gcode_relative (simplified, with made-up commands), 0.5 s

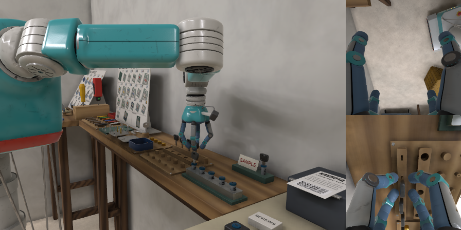R 455 -366 47, 0 -1 -100, -45 89 -1, 26, tips 0 -20 123, 19 0 123, 0 20 123, -19 0 123. L 270 502 236, 0 0 -100, 42 -91 0, 126, tips 0 73 123, 73 0 123, 0 -73 123, -73 0 123. Base. Camera -240 -864 294, 75 64 -18, 65 -76 0

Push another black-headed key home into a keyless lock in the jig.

T1 G91 G1 X0.0 Y0.0 Z0.0 A0.0 B0.0 C0.0 S14.7
T1 M100 (thumb) 0.0 7.8 0.1
T1 M100 (index) -5.8 0.0 0.1
T1 M100 (middle) 0.0 -5.7 0.1
T1 M100 (ring) 7.8 0.0 0.1
